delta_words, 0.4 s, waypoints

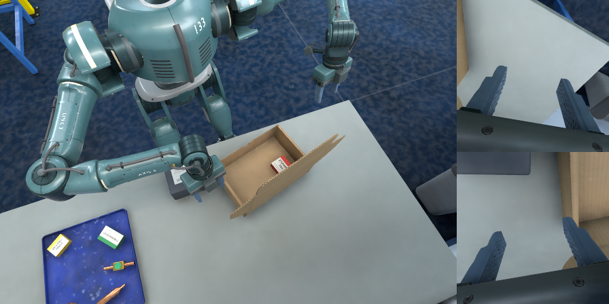R -61 745 214, 12 98 -17, 82 0 57, 69. L 314 697 528, 12 98 -17, 83 0 56, 60. Base. Camera 876, -1 91 42, 100 1 0

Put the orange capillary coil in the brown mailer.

R left 105 down 6 near 67 cw 5 open 4 L tipaway 0
